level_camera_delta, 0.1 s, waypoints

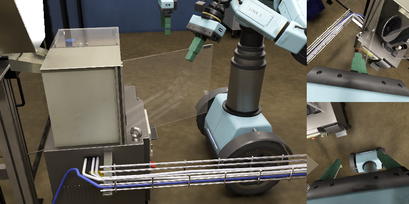R 48 381 1321, 0 100 0, -12 0 99, 110. L 112 359 929, -47 82 -33, -57 0 82, 0. Camera 878, 0 49 87, 100 0 0

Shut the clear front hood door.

R500500500 L427500592500520500502
